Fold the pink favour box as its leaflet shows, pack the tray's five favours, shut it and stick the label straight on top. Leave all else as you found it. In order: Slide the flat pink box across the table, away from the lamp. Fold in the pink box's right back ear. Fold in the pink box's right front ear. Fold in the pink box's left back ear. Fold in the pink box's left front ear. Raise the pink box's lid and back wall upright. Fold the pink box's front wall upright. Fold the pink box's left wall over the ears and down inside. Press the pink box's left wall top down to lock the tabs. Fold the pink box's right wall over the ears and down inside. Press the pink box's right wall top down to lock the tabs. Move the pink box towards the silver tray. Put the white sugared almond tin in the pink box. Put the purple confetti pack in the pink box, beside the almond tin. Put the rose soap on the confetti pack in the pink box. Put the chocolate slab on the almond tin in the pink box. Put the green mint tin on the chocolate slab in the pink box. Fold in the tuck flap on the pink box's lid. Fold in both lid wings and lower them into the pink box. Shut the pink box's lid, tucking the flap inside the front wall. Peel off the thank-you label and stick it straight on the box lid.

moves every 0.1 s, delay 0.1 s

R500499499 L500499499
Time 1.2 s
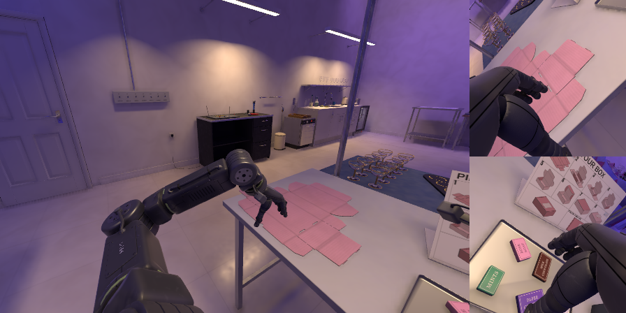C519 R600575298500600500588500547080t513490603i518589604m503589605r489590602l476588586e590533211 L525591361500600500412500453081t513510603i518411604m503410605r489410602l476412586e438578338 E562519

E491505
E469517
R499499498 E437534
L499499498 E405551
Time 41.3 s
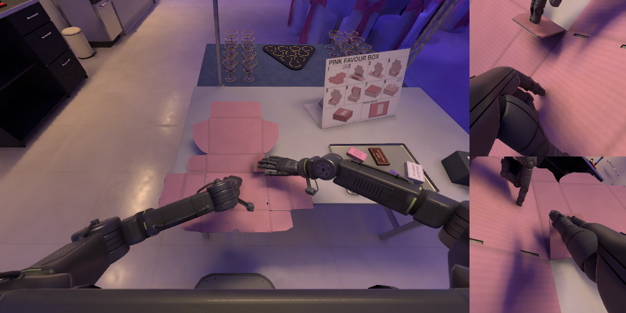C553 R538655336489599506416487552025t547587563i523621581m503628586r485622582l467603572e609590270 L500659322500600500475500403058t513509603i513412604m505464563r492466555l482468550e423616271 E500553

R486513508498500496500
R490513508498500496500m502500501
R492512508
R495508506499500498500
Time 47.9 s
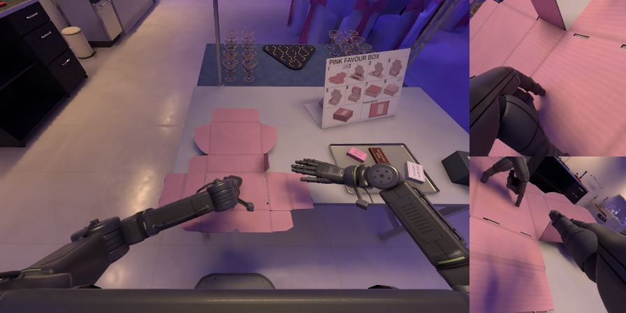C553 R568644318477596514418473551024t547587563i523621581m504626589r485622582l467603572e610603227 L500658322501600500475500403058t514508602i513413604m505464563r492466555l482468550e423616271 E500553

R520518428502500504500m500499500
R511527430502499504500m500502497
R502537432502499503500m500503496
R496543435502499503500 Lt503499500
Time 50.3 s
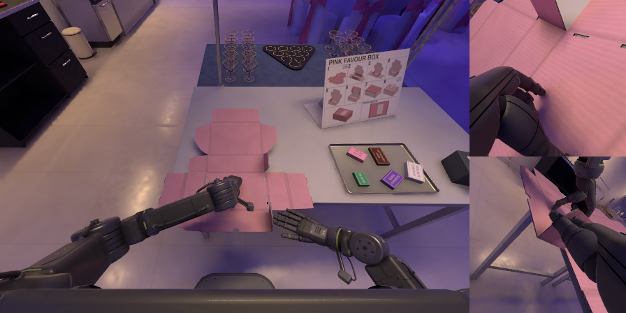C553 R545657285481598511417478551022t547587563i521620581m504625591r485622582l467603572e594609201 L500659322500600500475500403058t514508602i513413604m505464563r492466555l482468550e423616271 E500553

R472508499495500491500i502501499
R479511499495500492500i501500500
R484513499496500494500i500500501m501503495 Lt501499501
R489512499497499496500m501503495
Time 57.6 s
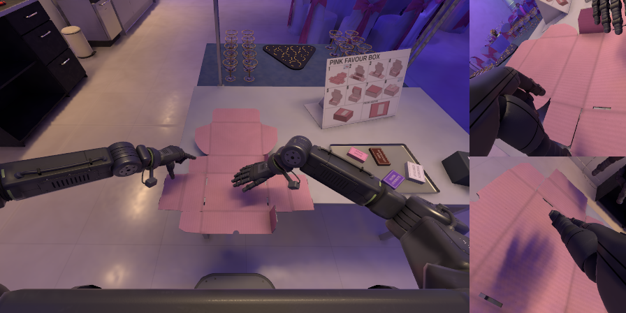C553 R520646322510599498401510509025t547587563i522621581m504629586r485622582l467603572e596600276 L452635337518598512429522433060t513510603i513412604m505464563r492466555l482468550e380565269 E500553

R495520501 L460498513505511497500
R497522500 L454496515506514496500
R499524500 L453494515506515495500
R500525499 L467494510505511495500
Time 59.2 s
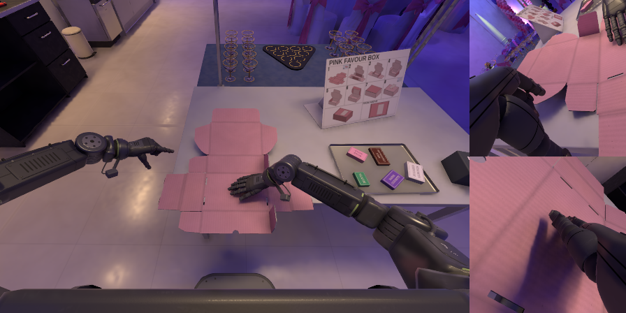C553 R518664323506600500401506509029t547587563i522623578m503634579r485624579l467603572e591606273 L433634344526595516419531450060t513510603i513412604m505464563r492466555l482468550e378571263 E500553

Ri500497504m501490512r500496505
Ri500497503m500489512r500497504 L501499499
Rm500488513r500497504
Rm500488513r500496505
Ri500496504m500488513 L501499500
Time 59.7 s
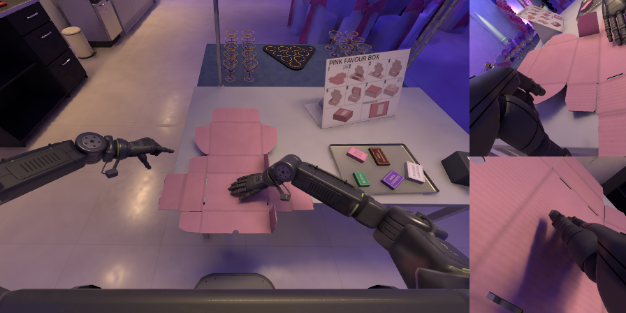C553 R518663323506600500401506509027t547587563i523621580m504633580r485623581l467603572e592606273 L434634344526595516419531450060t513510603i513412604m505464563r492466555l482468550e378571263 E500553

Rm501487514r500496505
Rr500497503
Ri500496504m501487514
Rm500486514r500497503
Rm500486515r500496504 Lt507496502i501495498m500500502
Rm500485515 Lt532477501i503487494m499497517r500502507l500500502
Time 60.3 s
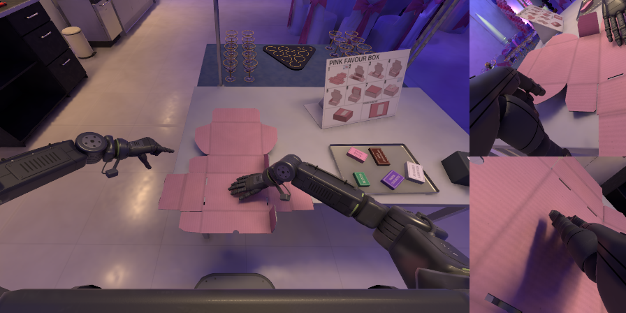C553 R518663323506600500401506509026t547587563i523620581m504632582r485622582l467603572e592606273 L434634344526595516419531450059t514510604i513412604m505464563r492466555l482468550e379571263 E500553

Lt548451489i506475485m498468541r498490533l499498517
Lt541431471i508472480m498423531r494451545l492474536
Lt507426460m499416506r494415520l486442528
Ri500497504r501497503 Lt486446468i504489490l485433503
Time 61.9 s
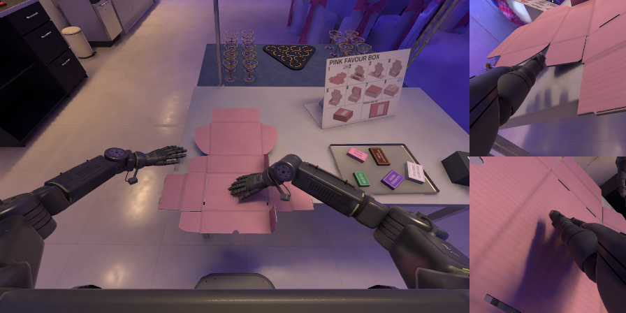C553 R518663323505600501400505509025t547587563i523620582m504631583r486620583l467603572e592606273 L433664354530594517420534451023t546413562i522382585m504371586r485378582l466397571e395592274 E500553

Rr500499501 L525513494
Rm500478519 L525500492
L520491488500500501500
Rm501477519r500498502 L513484484499500502500
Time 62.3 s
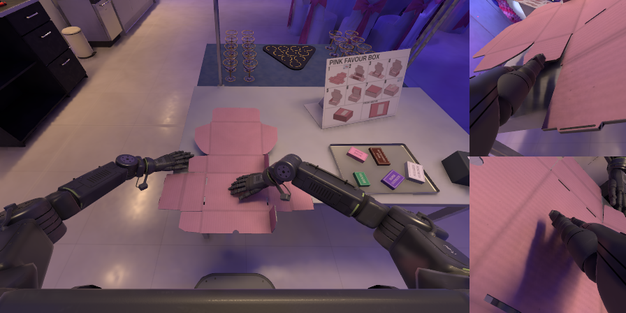C553 R518663323505600500400505509025t547587563i523620582m504631583r485621582l467603572e592606273 L441667351529594518420534450023t546413562i522382585m504371586r485378582l466397571e396596272 E500553

Ri499499500 L509480481499500503500i501497496
Rm500476520 L509477481498500503500i501497495
L510476481498500503500i502496495
Ri500498502 L512476481497500503500i502496494e483472498
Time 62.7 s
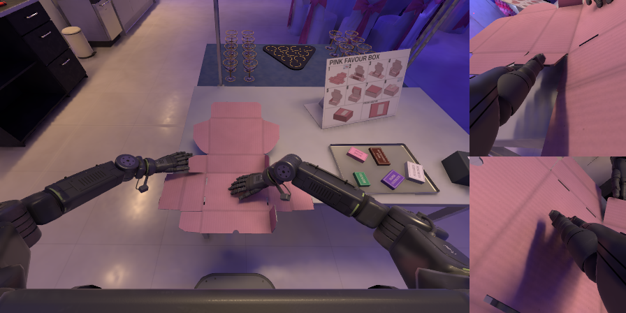C553 R518662323505600500400505509025t547587563i522619582m504630584r485620583l467603572e592606273 L444661345525595516419530449024t546413562i522382584m504371586r485378582l466397571e389589269 E500553

Ri500499501m501475520 L513478481497501503500i502497494e485471500
L517481482497501504500i502497494
Ri500499501 L522484484497501504500i502497494
Ri500500501m500474520r500499502 L528488488497500505500i502497494
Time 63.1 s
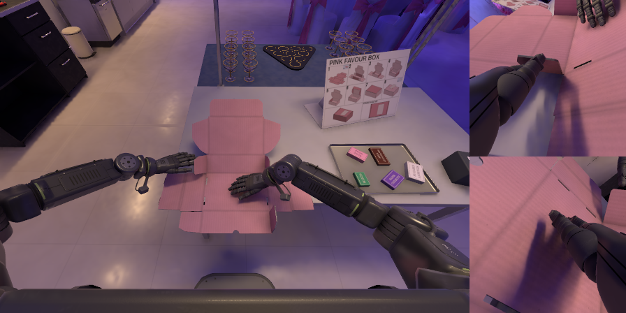C553 R518663323505600501400505509025t547587563i522619582m504630584r485620583l467603572e592606273 L449655340521597513418524449024t546413562i522380583m504371586r485378582l466397571e385580270 E500553

L531493493497500505500i502497494
Ri500499502m500474520r500500501 L532499498496500506500i502497493
Ri500501500m501474520r500501500 L532505502496501506500i502497493
Rm501473520 L528509504496501506500i500500499
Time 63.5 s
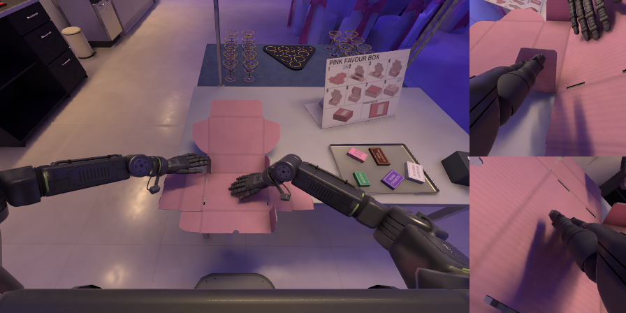C553 R518663323505600501400505509025t547587563i522620583m504630584r485621583l467603572e592606273 L458654338515598509417517448026t546413562i524378578m503371586r485378582l466397571e389573280 E500553

Rr500501499 L524511506496501506500i499502503e524494528
Ri500499501m500473521 L519512506497500506500i499502504e521500521
Ri500501498 L515514505497500505500i499502503m501500500e519506516
Rr500502497 L512514504498500504500m502500500e516507512
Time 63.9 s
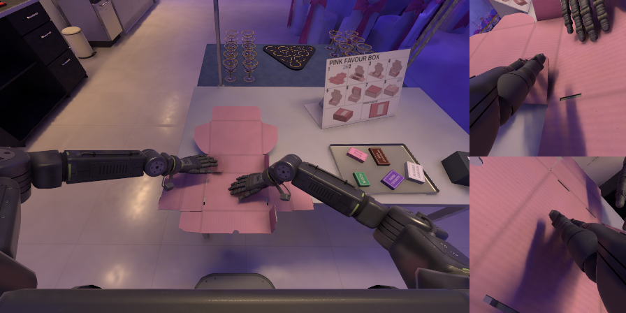C553 R517663323505600501400505509025t547587563i522620582m504630584r485622582l467603572e592606273 L465658340509599505415510448025t546413562i523379580m503371585r485378582l466397571e396572288 E500553

Ri500501499 L509514504498500503500e514507510
Rr500501498 L506510503
Ri500499501r500500499
Rm501472521 L500499499m501501501
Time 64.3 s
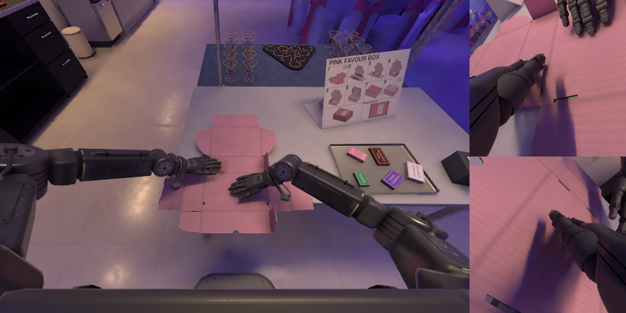C553 R517663323505600501400505509026t547587563i522621581m503630584r485621583l467603572e592606273 L467661341507600503415508447025t546413562i523380581m504370585r485378582l466397571e399573290 E500553

L496492497501500499500
Rm501472521 L493486496502500498500m501502501
Rr500501498 L491483494503500497500
L488483494503500496500m500501501
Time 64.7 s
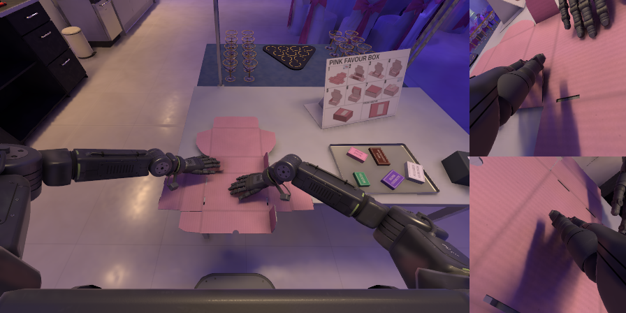C553 R517663323505600501400505509025t547587563i522620581m504630584r485621583l467603572e592606273 L465658340509599505416510447024t546413562i523380581m505372585r485378582l466397571e396572288 E500553

Rr500501497 L487484494503500496500m499499500
Rr500501497 L485486494503500495500
Rr500501497 L483488494502500495500m499500501
Rm500472521r499501496 L479488492502500495500
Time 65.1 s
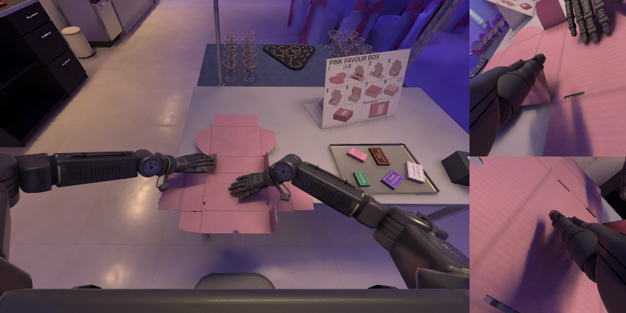C553 R517663323505600501400505509025t547587563i522620581m504630584r485621583l467603572e592606273 L460653338514599509416516448025t546413562i523380581m504371585r485378582l466397571e390571282 E500553

Rr499502495 L475487492503500495500m500501500
Rr499502495 L470483489m500499498
Rr500500501 L465479486502500497500m500500499
Rr500501501 L460475483
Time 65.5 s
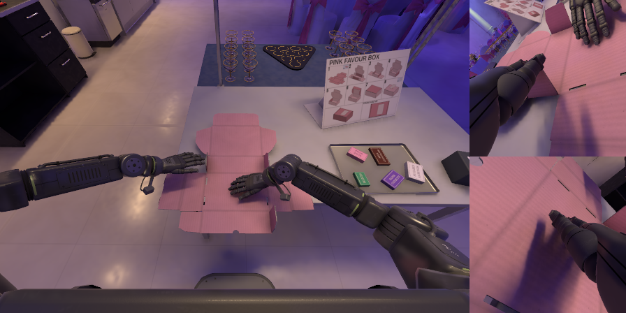C553 R517663323505600501400505509025t547587563i522620581m504630584r485623579l467603572e592606273 L450648335518598512417522448025t546413562i523380581m504371585r485378582l466397571e383572270 E500553

Rr501499502 L457474481501501498500
Rr501499502 L466478485
L480487491
Rr500499501 L493494496500500499500
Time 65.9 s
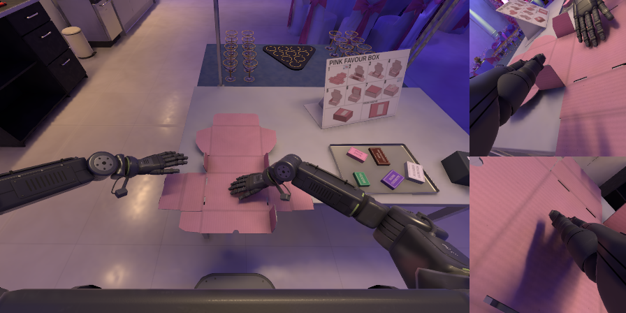C553 R518663323505600501400505509025t547587563i522620581m503630584r485623581l467603572e592606274 L439641330520597513417524449024t546413562i523380581m504372585r485378582l466397571e377569259 E500553

Rm501472521 L499498499
hold
hold
hold
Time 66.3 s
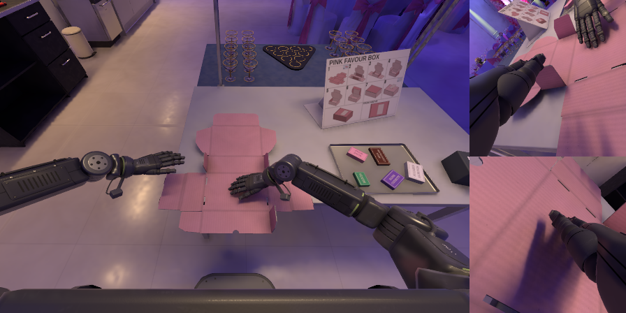C553 R518663323505600501400505509025t547587563i522620581m504630584r485622582l467603572e592606273 L438640330521597513418524449024t546413562i523380581m504372585r485378582l466397571e376569258 E500553

L501500500
Le500505497
Le501512494
Le501517490
Le502520489
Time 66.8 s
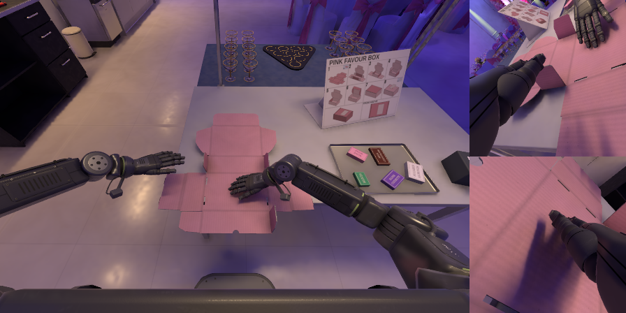C553 R518663323505600501400505509025t547587563i522620581m504630584r485622582l467603572e592606273 L438641330521597512417524449024t546413562i523380581m504372585r485378582l466397571e376572257 E500553

Le503522488
Le504524488
L501500500e506527487
Le508529486
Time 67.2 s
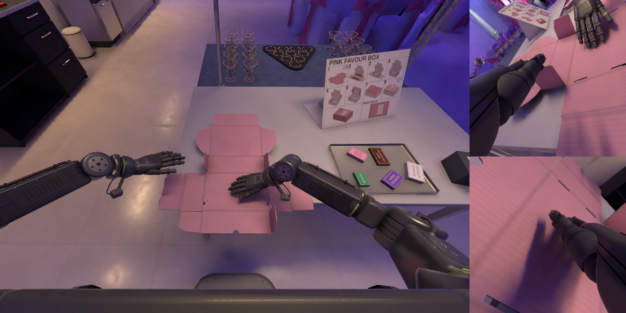C553 R518663323505600501400505509025t547587563i522620581m504630584r485622582l467603572e592606273 L438640330521597512417524449024t546413562i523380581m504372585r485378582l466397571e377579253 E500553

Le510532485
Le514536484
Le518541484
Le524545484
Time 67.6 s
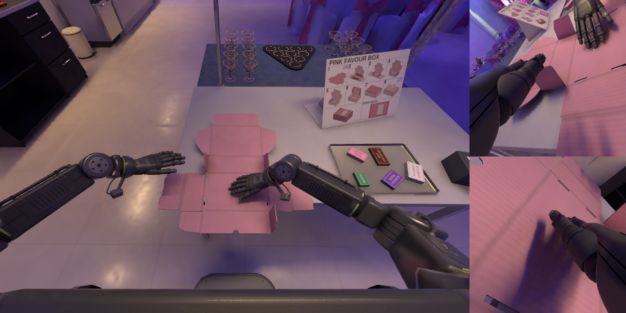C553 R518663323505600501400505509025t547587563i522620581m504630584r485622582l467603572e592606273 L438640330521597513417525449024t546413562i523380581m504372585r485378582l466397571e382591248 E500553

Le530548485
L497501494e531544482
L487505473501499500500e517526463
L478510449501499498500e502505442
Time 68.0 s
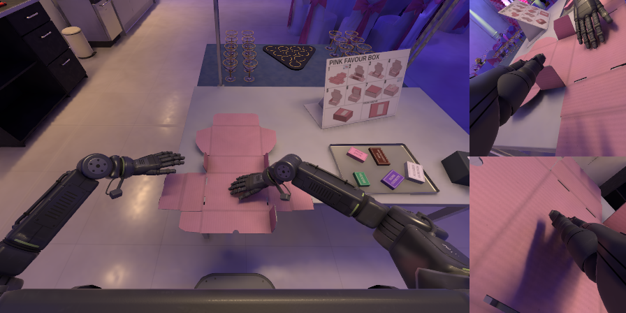C553 R517663323505600500400505509025t547587563i522620581m504630584r485622582l467603572e592606273 L437641328521597513418525449024t546413562i523380581m504372585r485378582l466397571e390604240 E500553

L473515431502500497500e495491427
L474519425502501496500
L479523425502501496500
L486527427502500496500
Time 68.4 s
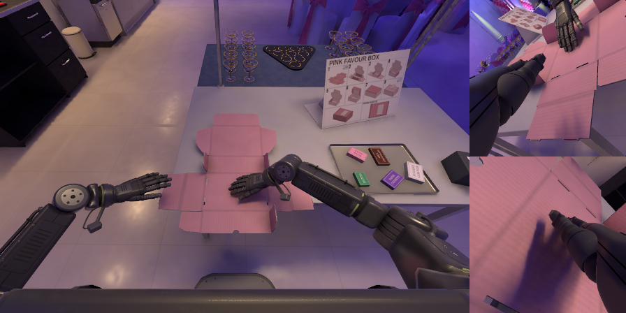C553 R518663323505600501400505509025t547587563i522620581m503630584r485622582l467603572e592606274 L428647305526595516419530449024t546413562i523380581m504372585r485378582l466397571e390602216 E500553

L494533431502500497500
L501538434502500497500
L505541437502501497500
L508543444502501497500
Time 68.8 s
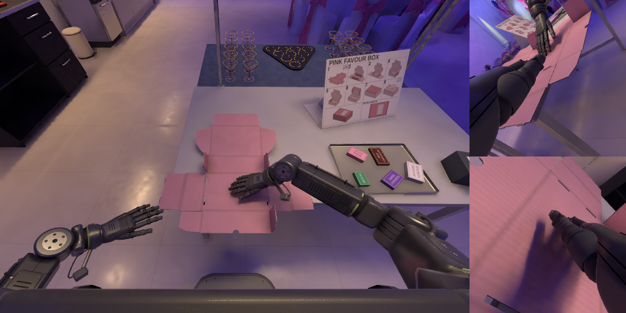C553 R518663323505600501400505509025t547587563i522620581m503630584r485622582l467603572e592606274 L427657285529594518420534450024t546413562i523380581m504372585r485378582l466397571e397601200 E500553

L514548462
L521550483
L526541504500500499500
Rm502472521 L529528518
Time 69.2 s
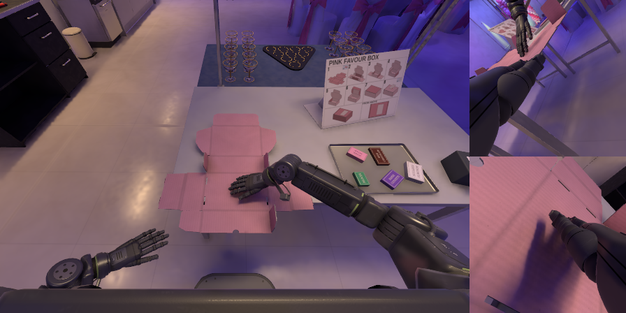C553 R517663324505600501401505509025t547587563i522620581m503630584r485622582l467603572e592606274 L431673274532593520421537451024t546413562i523380581m504372585r485378582l466397571e407604192 E500553

L531515527
L531505529
L522491524500500501500
L512478516499500502500
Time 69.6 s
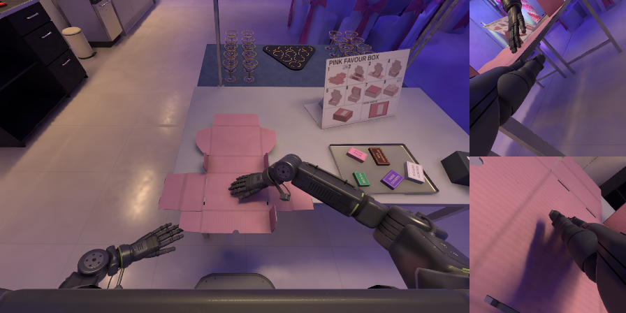C553 R517663323505600501401505509025t547587563i522620581m504630584r485622582l467603572e592606274 L441677282532593519421537451024t546413562i523380581m504372585r485378582l466397571e411612199 E500553

L505470508499500503500
L504467504498500503500
L509467502497500504500
L515468502497500504500
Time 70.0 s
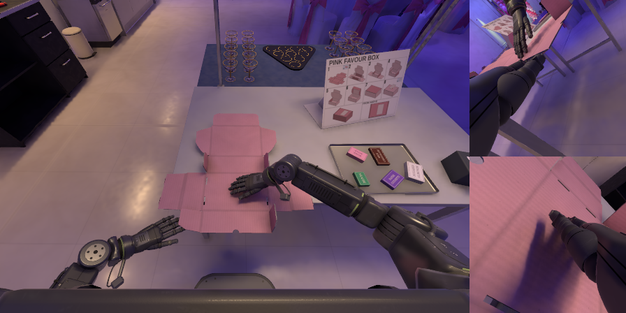C553 R517663324505600501401505509025t547587563i522620581m504630584r485622582l467603572e592606274 L443669284528594518420533450024t546413562i523380581m504372586r485378582l466397571e407609199 E500553

L522470501497500505500
L527474501497500505500
L531480501496500506500
L534488500496500506500i500498498
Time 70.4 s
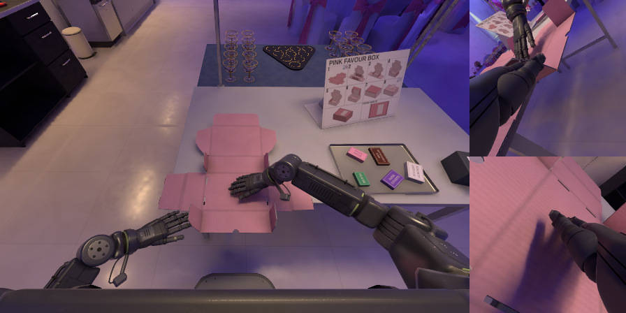C553 R518663324505600501401505509025t547587563i522620581m504630584r485622582l467603572e592606274 L451659285522597513418525449024t546413562i522381583m504372586r485378582l466397571e404607199 E500553

L536496499495500507500
L535503499495500509500i501498498
L530508499495500509500
L523512499495500508500i501499499
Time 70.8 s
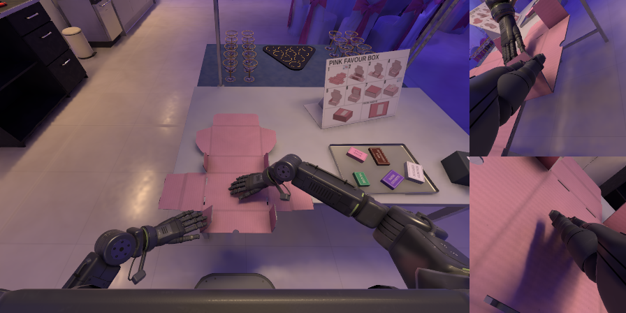C553 R517663323505600501401505509025t547587563i522620581m504630584r485622582l467603572e592606274 L461659284513599507416515447025t546413562i522379581m503372586r485378582l466397571e410613202 E500553

L517514499496500506500
L512514499497500505500
L507510500i500501501
L503504500m501500501
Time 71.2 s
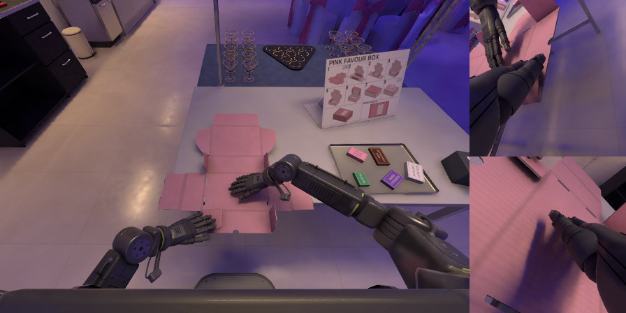C553 R517663323505600501401505509025t547587563i522620581m504630584r485622582l467603572e592606274 L465663284507600504416508447025t546413562i523379581m503371585r485378582l466397571e414616204 E500553

L497495499501501499500
L492488499502501496500
L488484499503500495500m501500500
L485485500504500494500m501501501
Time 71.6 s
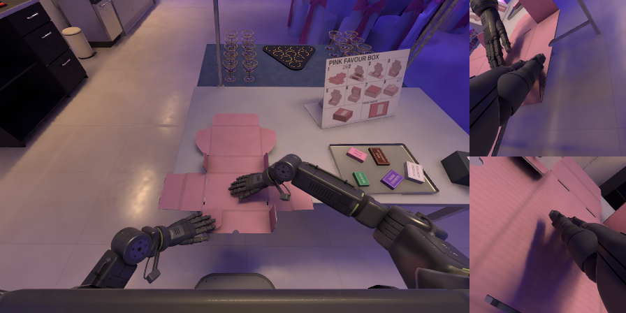C553 R517663323505600501400505509025t547587563i522620581m504630584r485622582l467603572e591606274 L463660283510599506416511447025t546413562i523380581m504371585r485378582l466397571e411614203 E500553

L481487501504500493500
L477489502504500493500e480482493
L473489502504500493500e480481494
L470487503504500494500
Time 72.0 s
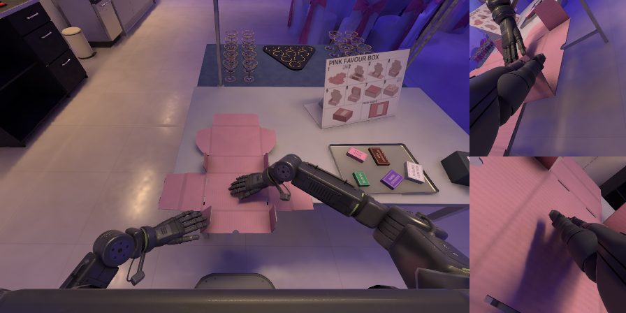C553 R517663323505600501401505509025t547587563i522620581m504630584r485622582l467603572e592606274 L457656284518598510417520448024t546413562i523380581m504371586r485378582l466397571e405608200 E500553

L467482502503501496500m499500500
L465476501501502498500
L463470501500503500500
L466468501
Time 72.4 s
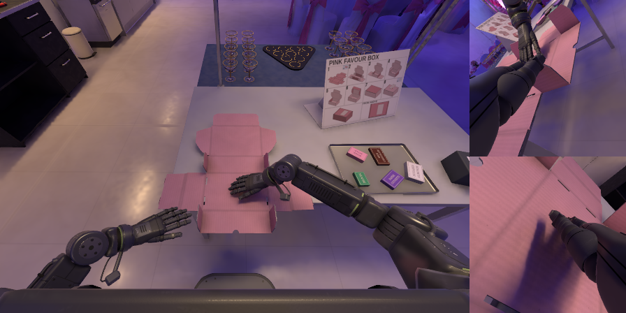C553 R517663324505600501401505509025t547587563i522620581m504630584r485622582l467603572e592606274 L447650284521597512417525450024t546413562i523380581m504371586r485378582l466397571e399602199 E500553

L477476501500502501500
L488487500
hold
hold
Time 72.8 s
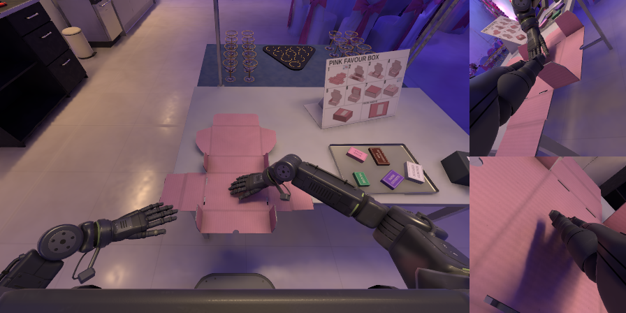C553 R518663324505600501401505509025t547587563i522620581m504630584r485622582l467603572e592606274 L439643284521597512416524452024t546413562i523380581m503371586r485378582l466397571e393596199 E500553

hold
hold
hold
L501500501
L501501501
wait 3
